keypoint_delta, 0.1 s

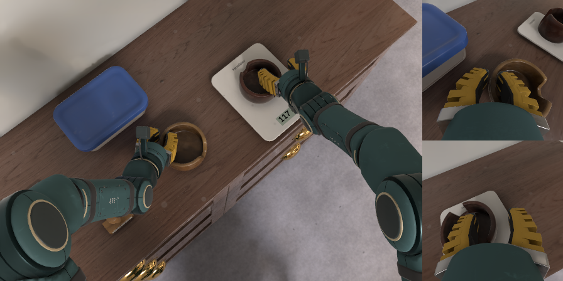R 156 882 445, -31 56 77, 93 0 38, 51. L -116 904 286, 21 59 78, 96 0 -26, 16. Camera 949, 0 96 30, 100 0 0

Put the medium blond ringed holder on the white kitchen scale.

R500500500537500515463500485 L500500500484500504516500495
